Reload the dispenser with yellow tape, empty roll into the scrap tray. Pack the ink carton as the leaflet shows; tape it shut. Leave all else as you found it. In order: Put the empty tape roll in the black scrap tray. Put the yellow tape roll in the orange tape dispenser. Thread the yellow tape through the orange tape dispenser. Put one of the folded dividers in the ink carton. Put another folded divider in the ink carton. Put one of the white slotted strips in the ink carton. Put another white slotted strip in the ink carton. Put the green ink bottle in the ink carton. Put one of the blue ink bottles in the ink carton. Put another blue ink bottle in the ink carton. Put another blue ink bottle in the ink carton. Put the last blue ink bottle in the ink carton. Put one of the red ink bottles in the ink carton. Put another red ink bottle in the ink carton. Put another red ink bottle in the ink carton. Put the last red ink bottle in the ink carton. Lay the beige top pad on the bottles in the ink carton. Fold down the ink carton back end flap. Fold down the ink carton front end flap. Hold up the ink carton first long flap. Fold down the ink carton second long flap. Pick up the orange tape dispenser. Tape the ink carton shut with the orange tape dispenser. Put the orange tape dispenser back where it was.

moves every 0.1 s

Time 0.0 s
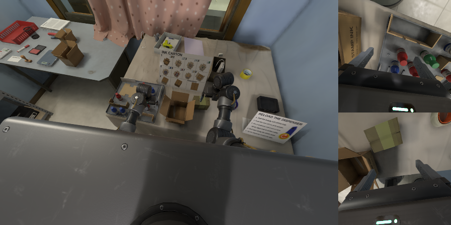C566 R570670346500600500599500486110e559632273 L464694348500600500401500514110e443639273

hold
hold
L501498502501501501500
L503495505502503502500
L505493509504504504500
L507491512505505505500
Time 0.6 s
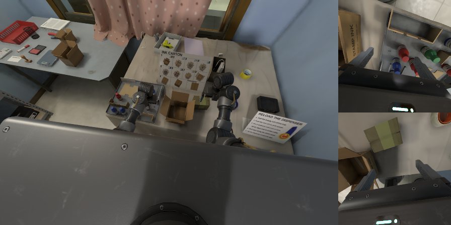C566 R570670346500600500599500486110e559632273 L465692351496600504402495518110e442639275

L508489513507507506500
L510486515509510508500
L514480525513515508500
L522469542519525507500
L532458555524536506500e479481540
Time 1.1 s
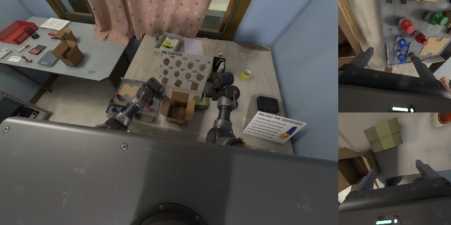C566 R570670346500600500599500486110e559632273 L474680367488594533414473544110e434635286

L539452554525544507500e476475545
L541454542523548509500e473470545
L537463525519549511500e471466542
L528474509514549514500e469462540
L515488496508548516500e468458537
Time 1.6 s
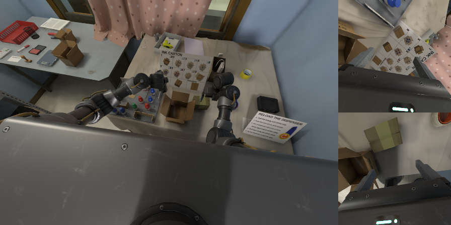C566 R570670346500600500599500486110e559632273 L492661382516576563484439578110e419618310

L499499486503547519500e467455533
L482504480498546521500e467451529
L465507475493544522500e467448525
L450507472489539522500e469449520
L439506469486532521500e472452514
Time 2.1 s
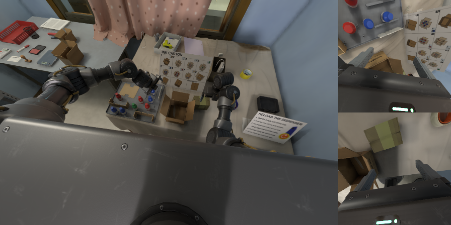C566 R570670346500600500599500486110e559632273 L476664370525590537564456563110e401592324

L433503469484526520500e474456509
L433499470484520517500e478461505
L437496471484515515500e480467502
L445493474486511513500e485472501
L456492479488508510500e489479500
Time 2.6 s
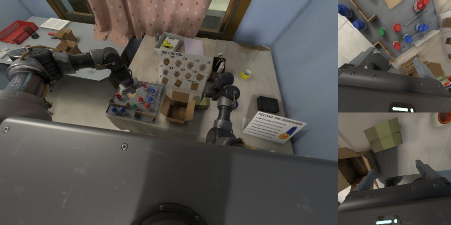C566 R570670346500600500599500486110e559632273 L443662355505600507588492546110e389573326

L469493484491505507500e493485500
L483496490494502504500e496492500
L494498497e498496500
hold
hold
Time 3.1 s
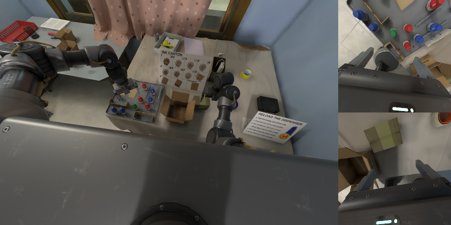C566 R570670346500600500599500486110e559632273 L436661351500600500590500544110e386569326

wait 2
R499499501
R498496505502498499500
R495493512504496498500
R491489518506495496500
R486485524509493495500
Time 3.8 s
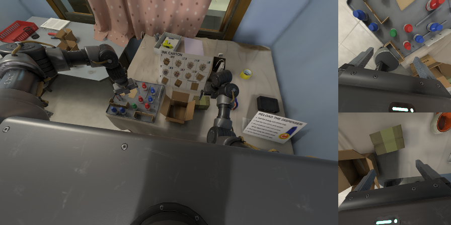C566 R567667351503600505600497491110e560631275 L436661351500600500590500544110e387569326

R482481528511490495500
R477477530512488495500
R471475532514486494500
R465474532515484493500
R459473529515483494500e505488518
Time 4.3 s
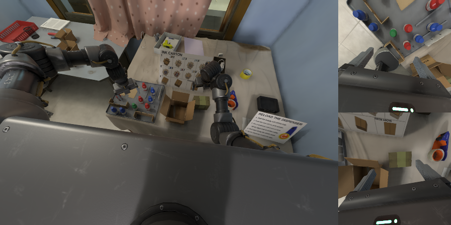C566 R554655367511595530598485512110e563628282 L436661351500600500590500544110e387569326

R453474526515480494500e505487519
R449477520514478494500e508487518
R446481514513476494500e509486518
R443483508512474495500e509483520 L500499499
R443486501511473496500e510481521
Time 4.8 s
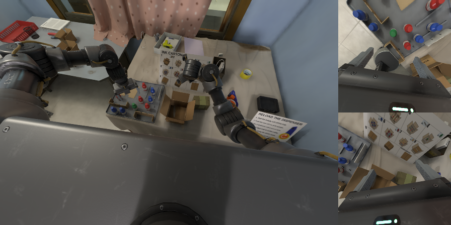C566 R526644377503583556583467545110e568619292 L436661351500600500590500544110e387569326

R443489494509473497500e511478523
R445493488506472498500e511474524
R449496482504471499500e512470525
R458501475500471498500e513467525
R470508469496472496500e513465524
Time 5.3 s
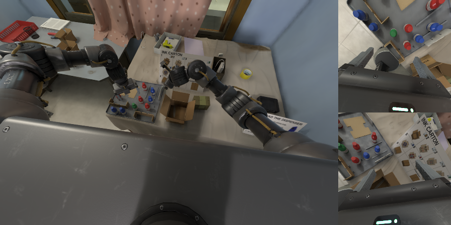C566 R498641369476577560549457575110e574605305 L436661351500600500590500544110e387569326

R485514466493474495500e514463523
R499519464490477493500e514462521
R514522464488481490500e513462518
R526523466486485489500e512463515
R536522469485489488500e511465513
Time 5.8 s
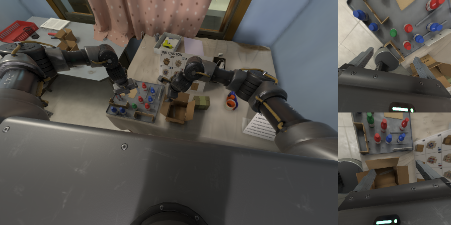C566 R500651351470589534510468594110e581585315 L436661351500600500590500544110e387569326

R543519472486492487500e510466511
R546516475486494487500e509468509
R546511478487497488500e507471507
R544507481488499488500e507476505 L500500500
R539504485490500490500e506481503
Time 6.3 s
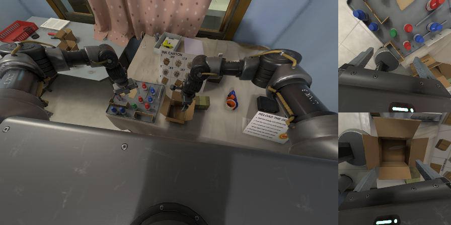C566 R523659338490599509497490599110e586570319 L436661351500600500590500544110e387569326

R532502488492500492500e505485502
R524500492494501494500e502487502
R516500494496501495500e499491502
R508500497
hold
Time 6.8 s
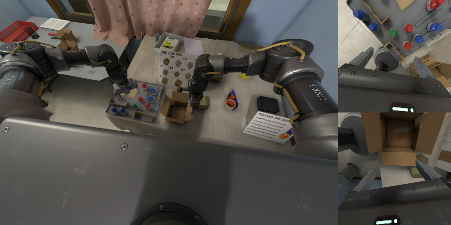C566 R535660334500600500497500600110e588564320 L436661351500600500590500544110e387569326

hold
hold
R500499500500500500490 L515503502499507496460
L531507504499515492460
L549511505499524487460
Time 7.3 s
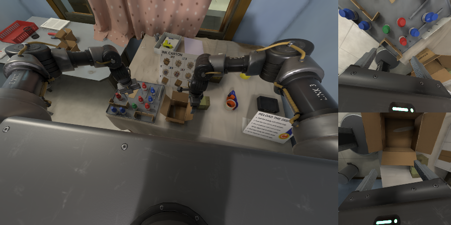C566 R535659334500600500497500600099e588564320 L445663352508600498595493530087e390570327

L562512506499530483460
R500500500 L569510507501532480460
L568507508504532479460
L567504507507532479460
L566502506510531478463e530510508
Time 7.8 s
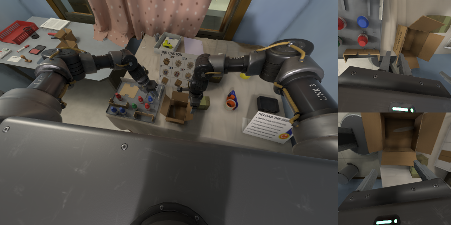C566 R535659334500600500497500600100e588564320 L481667356539591489587459472015e405578332

L564499506512530478500
L562496506515530478500
L560494504517528478500
L558492503518526478500
L556490502520525478500
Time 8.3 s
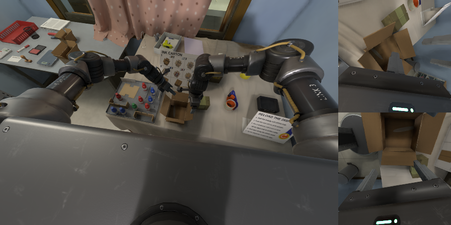C566 R535659334500600500497500600100e587564320 L513665358566573485538450423000e421583334

L553488502522524477500
R500500500 L551487501524523478500
L547487500524521479500
L537488499520517482500
L526491499515511487500
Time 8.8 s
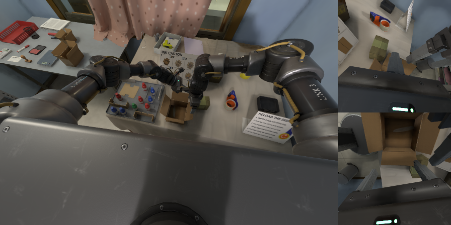C566 R535660334500600500497500600100e587564320 L537659359583552481490480402000e436588334

L513494499508505493500
hold
L500499500
L500500500500500500500
B499500499
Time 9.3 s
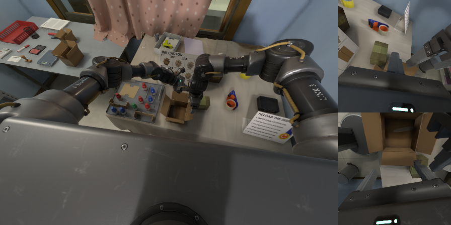C566 R535659334500600500497500600100e588564320 L539658358584550481487485402000e438589334

B491500492
B478500478
L501498496 B463501462
R501497493 B453502451
L503496490 B447503447
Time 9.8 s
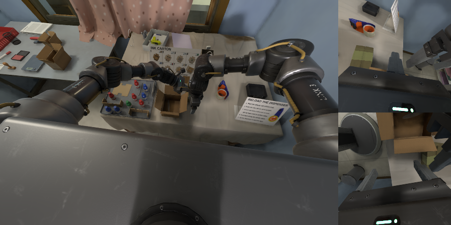C566 R535660332500600499498501600100e585564322 L539658356584550481487484402000e435588332

R501497492 B447503448
B452502454
B462501465
L496504509 B477501478
B492500490
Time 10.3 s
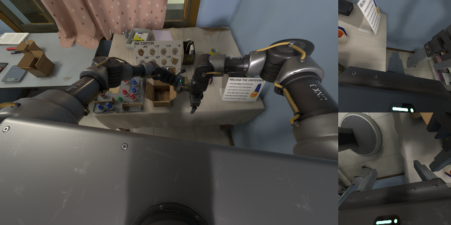C566 R535659334500600501497499600100e588564322 L540657359584550482487486402000e438589335

R499502505 L499502505 B500500492
B501500483
R501500499 B500500470
L503498496 B500500460
B500500450
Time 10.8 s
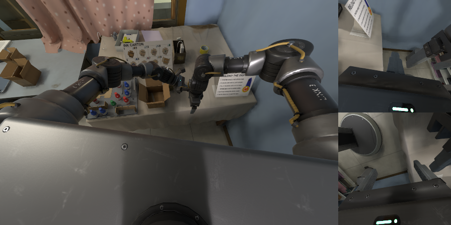C566 R535659334500600500497500600100e586564322 L540657359584550481487485402000e436589333

R502500500 B500500442
B500500435
B500500430
R501499499 L501500499 B500500426
B500500424
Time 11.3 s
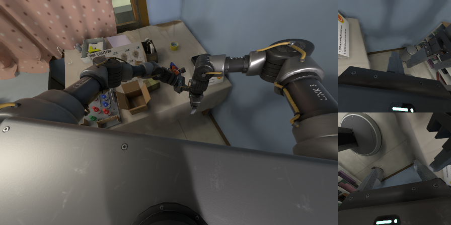C566 R535660334500600500497500600100e585564322 L540658358584550481487485402000e436589331

L501499498500501500500 B500500423
B500500424
B500500426
L499500501 B500500432
B500500438
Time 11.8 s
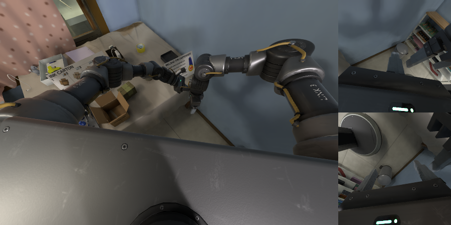C566 R535660334500600500497500600100e585564322 L540658358584550480486485402000e436588332

R499500499 B500500445
B500500453
L498500500 B500500464
B500500474
R498499500 B500500485
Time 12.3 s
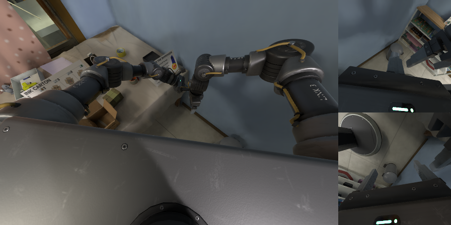C566 R535660334500600500497500600100e587564321 L539658358584550480486485402000e438588333

R497499501 L498500500500499500500 B501500496
R498500501500499500500 B506500506
R499500500 B514501515
B522501523
R499502504 L499502504 B529501529
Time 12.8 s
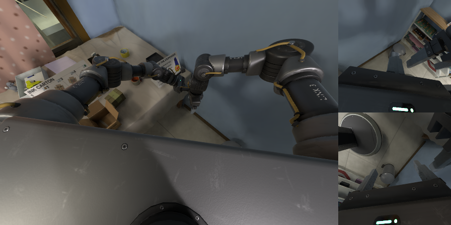C566 R535659334500600500497500600100e588564319 L539657359584550481487485402000e439589334

B537501535
B543502542
L499500501 B549502549
B554503553
B559503558
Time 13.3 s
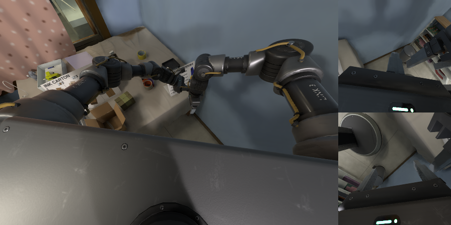C566 R534659334500600500497500600100e589564316 L539658359584550481487485402000e440589332

B562504561
R499500501 L499500501 B564504564
B564504564
B565504563
B565504564
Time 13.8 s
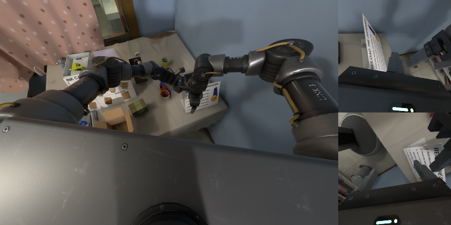C566 R534659334500600500497500600100e589564314 L539658359584550481487485402000e440588332

B562504562
B559504559
B556504555
B551503549
B546503544
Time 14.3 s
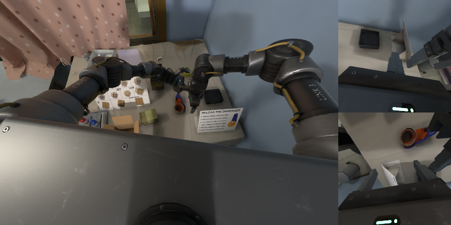C566 R535660334500600500497500600100e589564316 L539658358584550481487485402000e440588331

B540502539
B533502531
L501499498 B525501524
R501499498 B518501516
L502498497 B510501508
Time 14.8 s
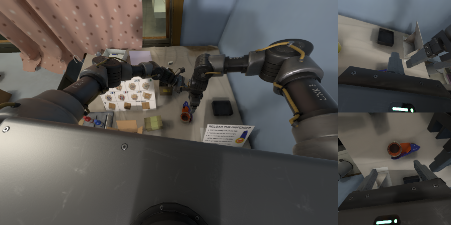C566 R535660334500600500497500600100e588564319 L539658358584550481487485402000e439588332

hold
hold
L500499498
hold
hold
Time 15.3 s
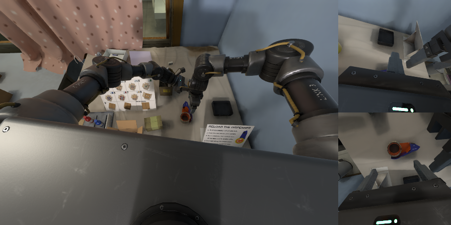C566 R535659334500600500497500600100e587564321 L539657359584550481487485402000e438588334

hold
hold
hold
B500500500
R500503500e500503500 L500503500e500503500
